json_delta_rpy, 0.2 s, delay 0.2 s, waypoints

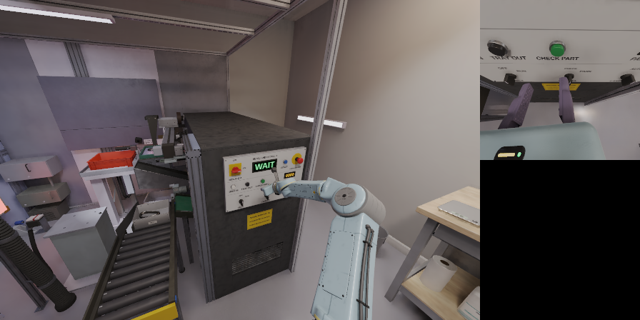R 719 -308 1063, 89 -2 -45, 9 -97 21, 45. Camera 26 150 1556, 86 -34 -38, -37 -93 0

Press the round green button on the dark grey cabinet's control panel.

{"arm": {"position": {"x": -80.2, "y": 1.5, "z": 18.9}, "rotation": {"roll": 0.4, "pitch": 16.9, "yaw": 0.2}, "grip": 0.99}}
